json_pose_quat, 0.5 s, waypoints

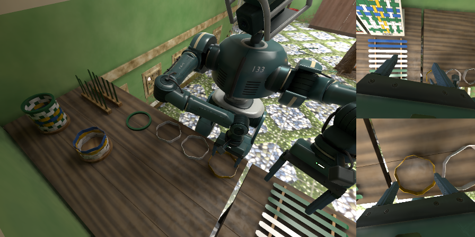R 330 94 68, 10 0 -100, 2 -100 0, 93. L 487 268 319, 38 -10 -92, -25 -97 0, 90. Base. Camera 761 125 732, -57 -37 -74, -56 83 2
{"right": {"position": [0.330, 0.094, 0.068], "rotation": [0.001, -0.999, -0.011, -0.048], "gripper": 0.093}, "left": {"position": [0.487, 0.268, 0.319], "rotation": [0.024, 0.972, -0.122, 0.198], "gripper": 0.090}, "base": [0.000, 0.000, 0.000]}

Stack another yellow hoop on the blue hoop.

{"right": {"position": [0.325, 0.096, 0.028]}}
